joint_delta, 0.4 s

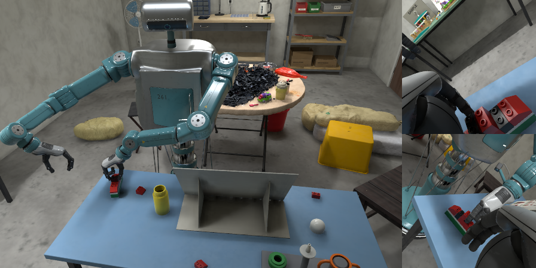R joints 63 50 -50 56 99 -105 -114, 461 -398 164, 0 0 -100, -46 89 0, 47, tips 15 16 124, 24 78 125, 7 78 125. L joints 61 -10 -91 68 49 -45 11, 379 -219 68, 2 -2 -100, -28 96 -3, 15, tips 15 -26 124, 16 -67 125, 7 -45 63. Torso joints 338. Base. Camera 1250 351 859, -84 -17 -52, -18 98 -3

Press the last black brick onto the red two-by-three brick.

R500500500500500500500499t500500500m500500500 L505503504512501491505485t503484496i502516496m500500500 B500500500
